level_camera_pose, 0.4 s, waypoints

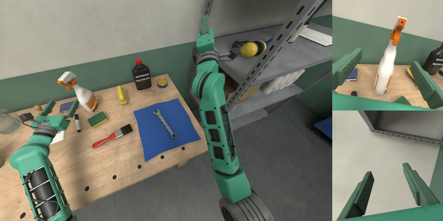R 145 161 473, 9 -28 96, 44 87 21, 60. L -495 424 334, -6 2 100, 100 1 6, 104. Base. Camera 608, 0 82 57, 100 0 0
R536540368509472596544587521060 L376606333494502600600501506104 B500500500

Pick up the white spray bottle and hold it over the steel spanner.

L379614342502514599600500498104
